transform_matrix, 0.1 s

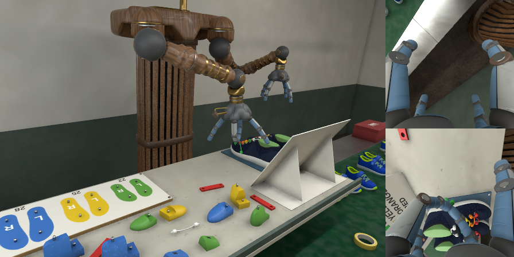R 539 -37 124, 8 8 -99, -53 85 3, 0, tips 0 -8 163, 131 0 169, 0 8 163, -131 0 169. L 267 605 219, 0 0 -100, 0 -100 0, 195, tips 0 110 179, 110 0 179, 0 -110 179, -110 0 179. Base. Camera 1336 -947 557, -74 60 -31, 62 79 4
right matrix: -0.846 -0.526 0.083 0.539 -0.520 0.850 0.083 -0.037 -0.114 0.027 -0.993 0.124; gripper: 0.000; thumb: 0.000 -0.008 0.163; index: 0.131 0.000 0.169; middle: 0.000 0.008 0.163; ring: -0.131 0.000 0.169
left matrix: 1.000 0.000 -0.002 0.267 0.000 -1.000 -0.002 0.605 -0.002 0.002 -1.000 0.219; gripper: 0.195; thumb: 0.000 0.110 0.179; index: 0.110 0.000 0.179; middle: 0.000 -0.110 0.179; ring: -0.110 0.000 0.179
base: 0.000 0.000 0.000

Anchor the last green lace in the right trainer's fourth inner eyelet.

right matrix: -0.845 -0.510 0.159 0.537 -0.489 0.858 0.154 0.009 -0.215 0.052 -0.975 0.162; thumb: 0.000 -0.006 0.161; index: 0.130 0.000 0.169; middle: 0.000 0.005 0.160; ring: -0.130 0.000 0.169
left matrix: 1.000 0.000 -0.003 0.267 0.000 -1.000 -0.002 0.605 -0.003 0.002 -1.000 0.220
